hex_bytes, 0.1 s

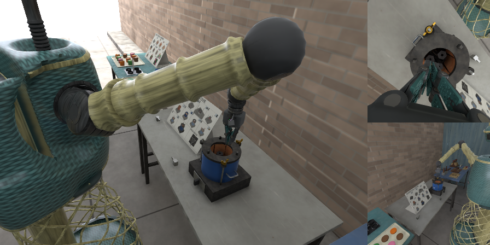R 236 617 833, 1 100 0, -80 1 60, 3. Base. Camera 892, 2 54 84, 100 -3 0

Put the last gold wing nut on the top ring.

85A9278068007FD6F1FFF800800800
